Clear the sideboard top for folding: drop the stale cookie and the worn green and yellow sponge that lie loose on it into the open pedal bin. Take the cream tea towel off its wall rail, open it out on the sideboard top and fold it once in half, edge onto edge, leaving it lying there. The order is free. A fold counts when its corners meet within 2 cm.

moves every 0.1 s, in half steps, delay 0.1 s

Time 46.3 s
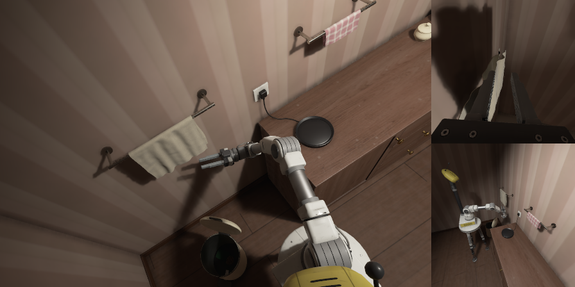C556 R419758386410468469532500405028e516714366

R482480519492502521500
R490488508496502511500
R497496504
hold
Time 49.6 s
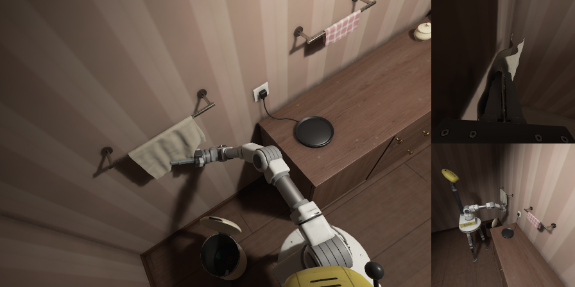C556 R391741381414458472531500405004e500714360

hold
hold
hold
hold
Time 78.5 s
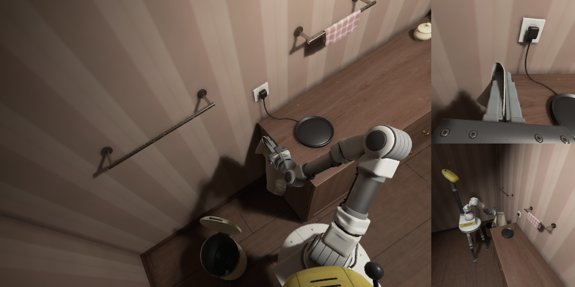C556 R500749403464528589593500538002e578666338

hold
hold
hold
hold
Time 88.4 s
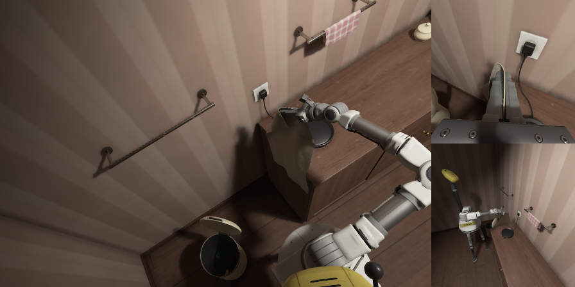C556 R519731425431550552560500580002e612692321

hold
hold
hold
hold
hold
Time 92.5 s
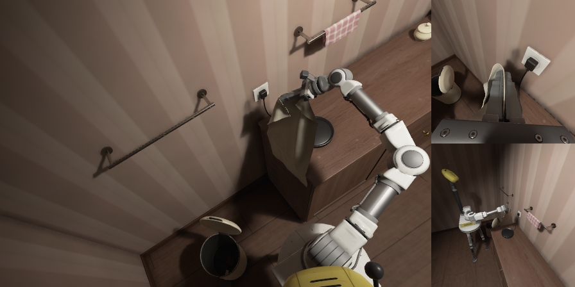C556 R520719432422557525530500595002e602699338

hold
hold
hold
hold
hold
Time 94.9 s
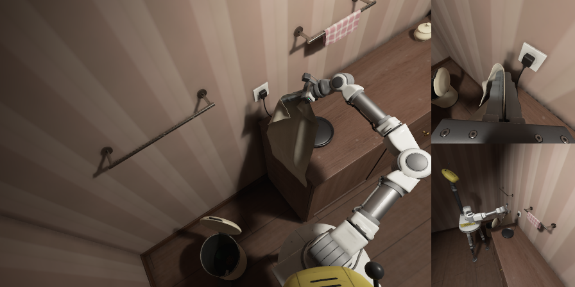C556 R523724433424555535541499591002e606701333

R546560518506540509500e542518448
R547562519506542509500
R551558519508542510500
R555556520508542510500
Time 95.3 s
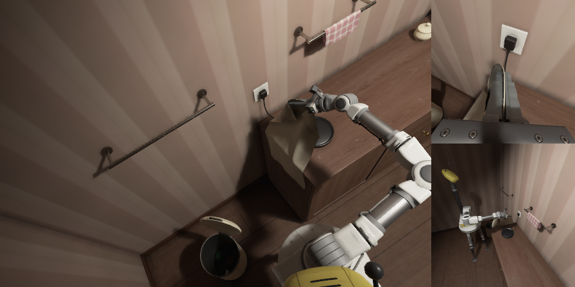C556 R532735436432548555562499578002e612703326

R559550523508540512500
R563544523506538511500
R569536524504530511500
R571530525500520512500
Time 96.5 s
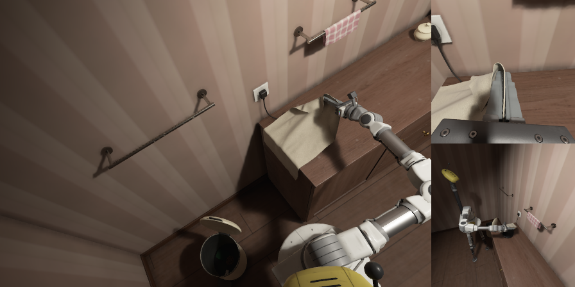C556 R575751452455532583589517542002e620721316

R574508529500512512500e495550505
R572510527500512512500
R575514525500514512500
R573520523500514512500
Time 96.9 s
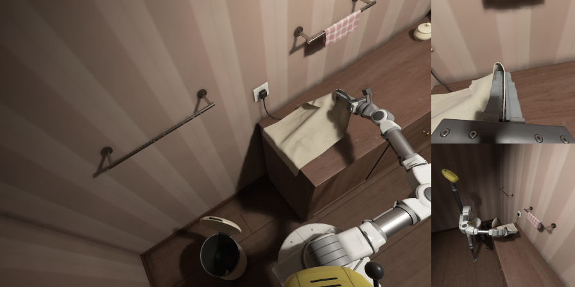C556 R590753458459528587591524535002e618730317

R566530518494512513500
R555540512487508516500
R548548506483508517500
R544554504483506515500e486522520
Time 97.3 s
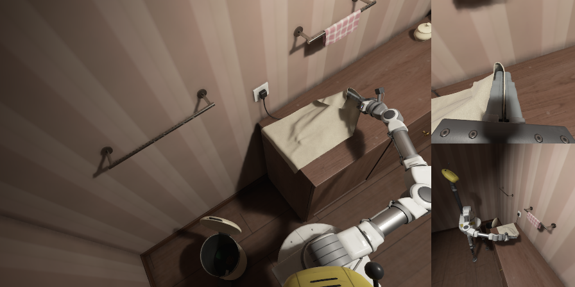C556 R602761460462530587589536527002e616734320

R542556501483506515500
R542558501483506515500
R543556499483508515500
R540556501483508515500
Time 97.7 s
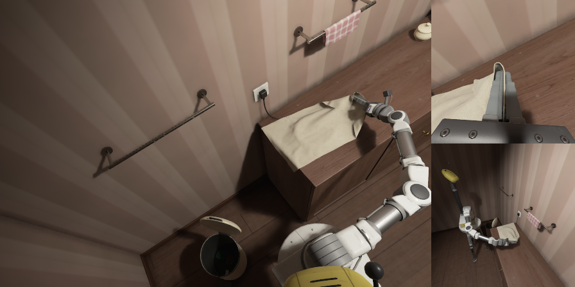C556 R611772461462536585586548518002e613738325

R540556501483506515500
R538556501483506515500
R531544499486506512500
R522528500490504508500
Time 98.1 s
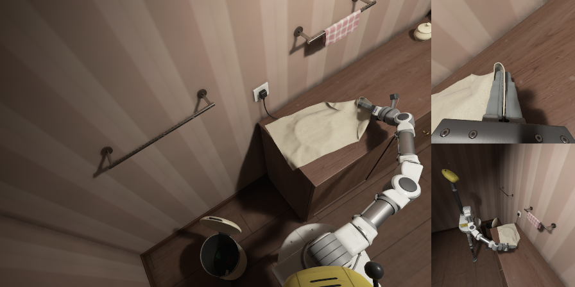C556 R618783460461541582581559509002e607740332

R512514500
R504506501
hold
hold
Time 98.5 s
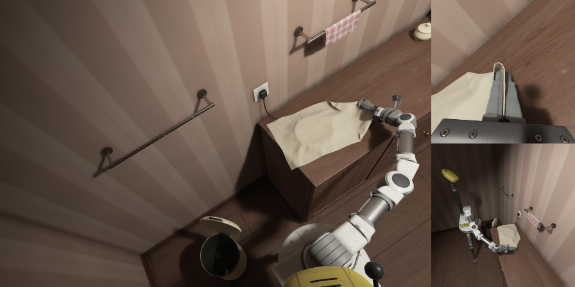C556 R619785461461542582580560507002e605741335

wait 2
R492486499503498496500
R481468495507496493500
R470450489512492490500
R462440485515490486500e539486450
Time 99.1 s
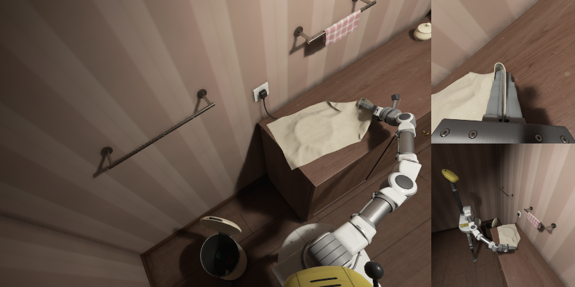C556 R618782460461541582581558509002e608740331

R458434484515490484500e535486451
R458432484515490484500
R458434484517490485500
R458434484517490483500
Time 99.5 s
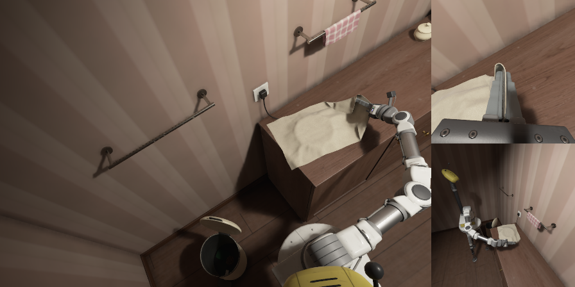C556 R610769457460537584586548520002e615736321

R452438483517490483500
R451440481517490483500
R445450480521492483500
R441454477525496482500e515504460
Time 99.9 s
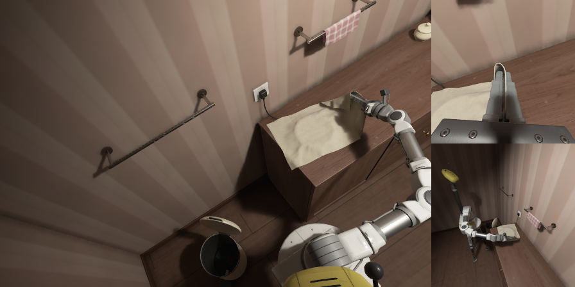C556 R599755453458531585589532532002e620730313

R437466475530500481500
R436470472532502481500
R432476470531502483500
R430478469531502483500
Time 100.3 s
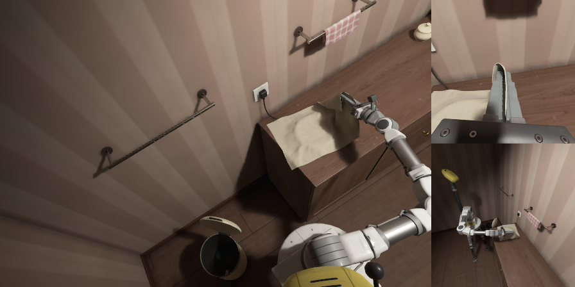C556 R586748448462518591592513536002e623731305

R430478469531504483500
R428478471532504481500
R429484477526504480500
R427492487520504477500e495444530
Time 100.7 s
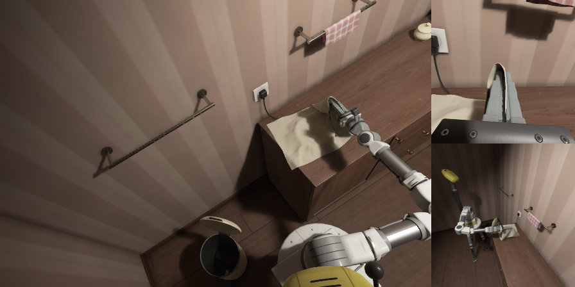C556 R574744443465505594594496535002e624729303

R425502499510506475500
R425512509503508474500
R428516516497510473500e453384583
R428518516495510471500
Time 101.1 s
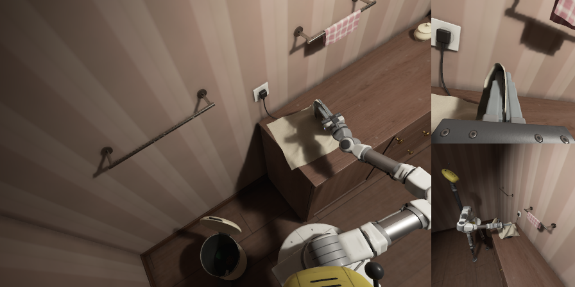C556 R557745442470502595592475530002e618709317

R428516516495510471500
R430516516495510473500
R428518516495512473500
R431524512495512473500
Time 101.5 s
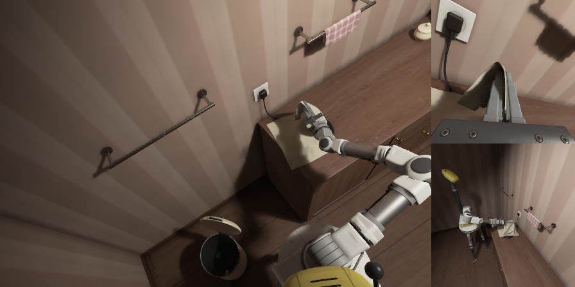C556 R543748446478511597588459524002e604694333

R438540505489512482500
R450554497485514495500
R459566491481516505500
R466572486480516509500
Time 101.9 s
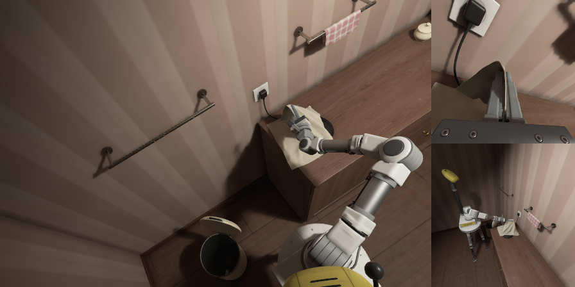C556 R531757446488520597585452520002e592693345

R469574480480516511500
R472570477481514507500
R475562471482504485500
R481550468487492459500
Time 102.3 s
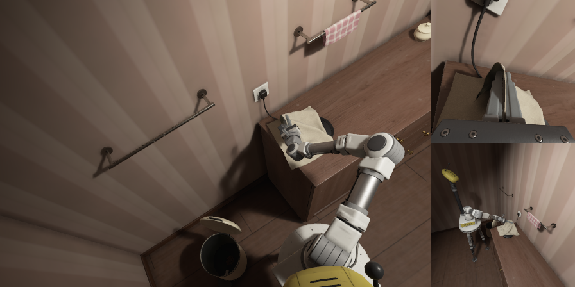C556 R525770443496531595590459518002e588697350

R487540461488484443500
R489536457488482439500
R491532458489482437500
R489534457486480439500
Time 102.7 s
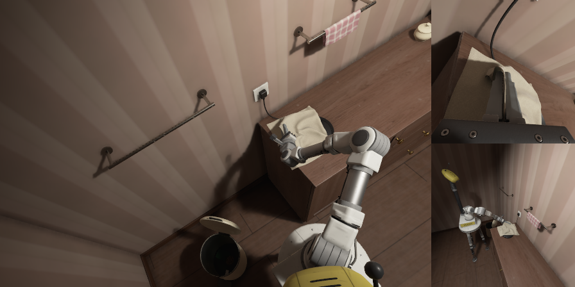C556 R522779434501540591565430530002e574690355

R491534458486480439500
R491532458488482441500
R494526466492486452500
R496516477494490466500
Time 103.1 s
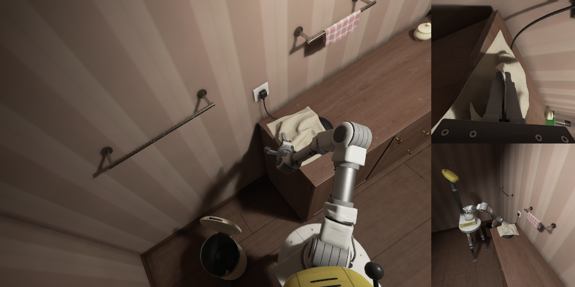C556 R520786426507546588527414543002e560685358

R500508490497496483500
hold
hold
R500500500
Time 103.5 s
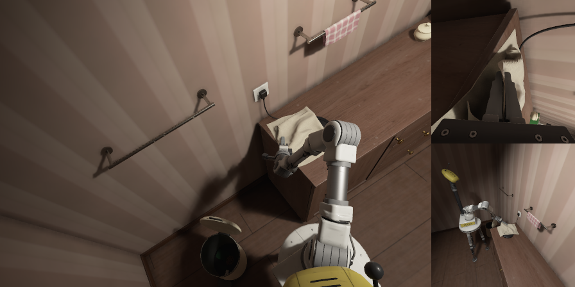C556 R520788424509547588516412545002e558685359

hold
R498498500500500502512
R496494499501502506500
R487490494502508513500
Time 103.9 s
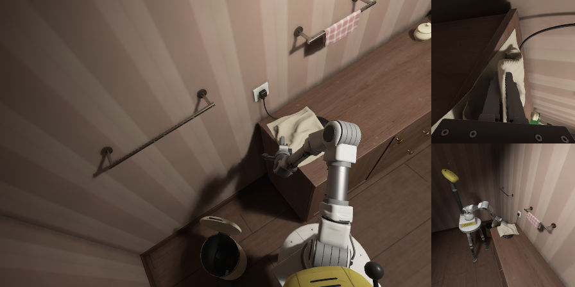C556 R520787424509547588518413545014e558684358

R472490485502512523500
R457492478503516529500e501518508
R452494475503516531500e496528511
R452496475505518531500
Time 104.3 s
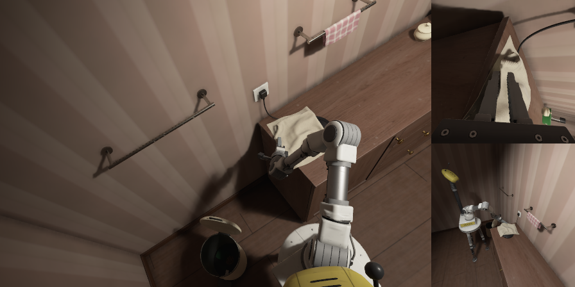C556 R514785421509547588535416542014e558686359

R456498472509522532500
R467498470515528529500
R477498470522536524500
R483498469527540521500
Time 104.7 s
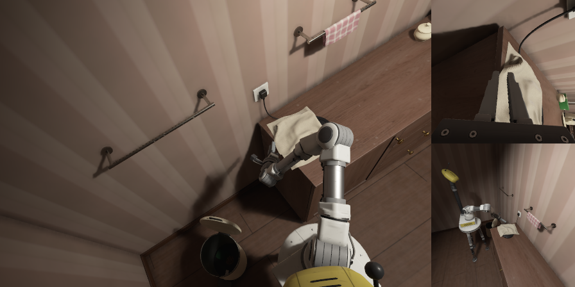C556 R505785414517541589560424524014e553697364

R487500467529542521500
R492500464531542520500e436572519
R496500463531542520500e425558511
R500502464529544519500e406524504
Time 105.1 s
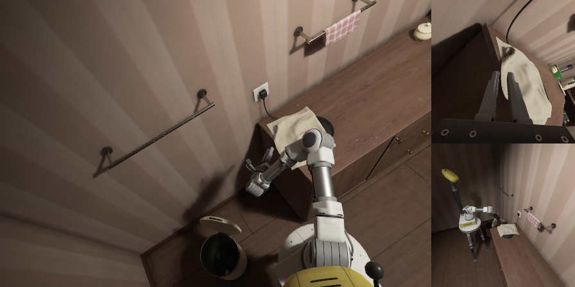C556 R503785407538527588573432489014e540710368

R506504465529544521500e389492495
R510500465529542521500e381474483
R514502464529542521500e398480480
R518502465529544521500e416488479
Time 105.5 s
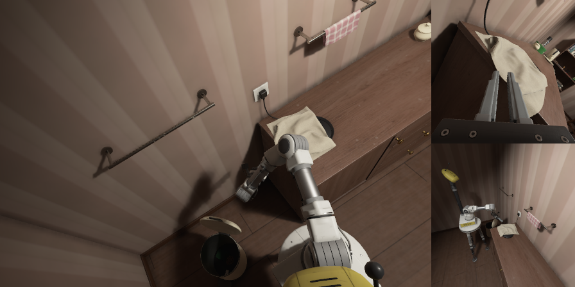C556 R505785400560517578573449455014e519708366

R523502463529544521500e436494483
R525506464529544521500e452500485
R527506462529544521500e464500487
R522506467525538519500e470496489
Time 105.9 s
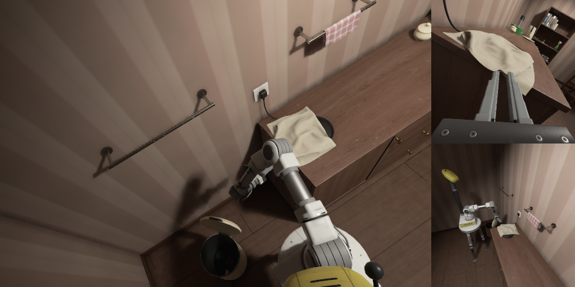C556 R510786392579513560561472426014e508708362

R516504476518528513500e475490490
R508502487511516508500e485492493
R503502494e494496497
Re496496497
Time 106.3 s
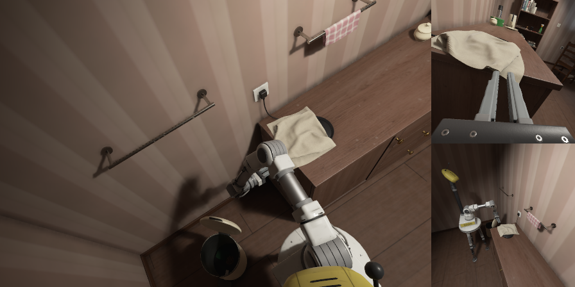C556 R512787389585513550552483416014e504706361

hold
hold
R502502502483500493508e483488491
R503504507467498482500e467480482
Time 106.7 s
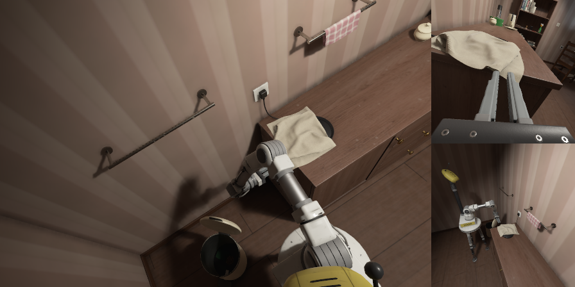C556 R512787389585514550552482417014e504706361

R504502513448496471500e450472471
R505504515435494464500e440476463
R503504517428494461500e453484469
R503502517428494461500e465494478
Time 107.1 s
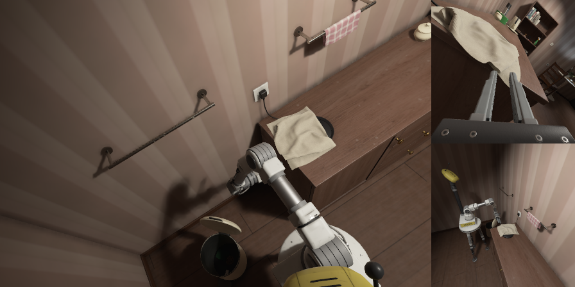C556 R513788392587514547544436437022e492701354

R505502517426494460500e487504494
R503504515428492461500
R504504513442494470500
R503502509463496479500
